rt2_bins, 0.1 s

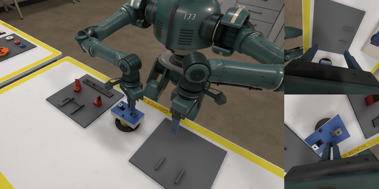R 402 -5 879, 1 1 -100, -38 -93 -1, 9. L 429 225 982, 1 0 -100, 100 0 1, 85. Base. Camera 825 345 1459, -60 -42 -68, -59 80 3

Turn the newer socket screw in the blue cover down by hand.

0 128 128 128 128 128 118 239 128 128 128 128 128 128 58 128 128 128
